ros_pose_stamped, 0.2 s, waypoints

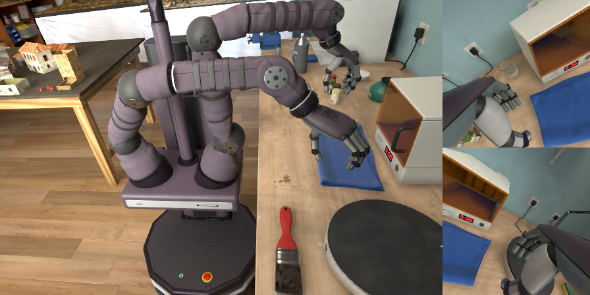R 315 484 1019, 0 15 -99, 32 94 15, 53, tips 15 8 140, 21 76 141, 4 76 141, -12 77 136, -27 79 121. L -54 562 1018, 10 -13 -99, 11 -98 14, 51, tips 15 -9 140, 21 -76 141, 4 -75 141, -12 -76 136, -28 -79 121. Camera 864 321 1458, -79 -15 -59, -12 99 -10
right_pose: {position: {x: 0.3152, y: 0.4838, z: 1.0190}, orientation: {x: -0.160, y: -0.984, z: -0.076, w: 0.012}}
right_gripper: {position: 0.0528}
right_thumb: {thumb_x: 0.0152, thumb_y: 0.0082, thumb_z: 0.1397}
right_index: {index_x: 0.0212, index_y: 0.0761, index_z: 0.1408}
right_middle: {middle_x: 0.0038, middle_y: 0.0757, middle_z: 0.1405}
right_ring: {ring_x: -0.0124, ring_y: 0.0765, ring_z: 0.1360}
right_little: {little_x: -0.0274, little_y: 0.0790, little_z: 0.1205}
left_pose: {position: {x: -0.0540, y: 0.5616, z: 1.0185}, orientation: {x: 0.995, y: 0.056, z: 0.047, w: 0.068}}
left_gripper: {position: 0.0513}
left_thumb: {thumb_x: 0.0148, thumb_y: -0.0091, thumb_z: 0.1399}
left_index: {index_x: 0.0213, index_y: -0.0756, index_z: 0.1410}
left_middle: {middle_x: 0.0038, middle_y: -0.0754, middle_z: 0.1410}
left_ring: {ring_x: -0.0123, ring_y: -0.0759, ring_z: 0.1360}
left_little: {little_x: -0.0278, little_y: -0.0787, little_z: 0.1211}

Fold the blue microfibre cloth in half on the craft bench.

right_pose: {position: {x: 0.3322, y: 0.4484, z: 1.0296}, orientation: {x: -0.154, y: -0.986, z: -0.060, w: 0.011}}
right_gripper: {position: 0.0657}
right_thumb: {thumb_x: 0.0151, thumb_y: 0.0015, thumb_z: 0.1397}
right_index: {index_x: 0.0212, index_y: 0.0823, index_z: 0.1408}
right_middle: {middle_x: 0.0038, middle_y: 0.0825, middle_z: 0.1405}
right_ring: {ring_x: -0.0124, ring_y: 0.0833, ring_z: 0.1360}
right_little: {little_x: -0.0275, little_y: 0.0857, little_z: 0.1205}
left_pose: {position: {x: -0.0695, y: 0.5468, z: 1.0291}, orientation: {x: 0.998, y: 0.008, z: 0.038, w: 0.056}}
left_gripper: {position: 0.0652}
left_thumb: {thumb_x: 0.0148, thumb_y: -0.0019, thumb_z: 0.1399}
left_index: {index_x: 0.0213, index_y: -0.0816, index_z: 0.1410}
left_middle: {middle_x: 0.0038, middle_y: -0.0825, middle_z: 0.1410}
left_ring: {ring_x: -0.0123, ring_y: -0.0831, ring_z: 0.1360}
left_little: {little_x: -0.0278, little_y: -0.0857, little_z: 0.1210}
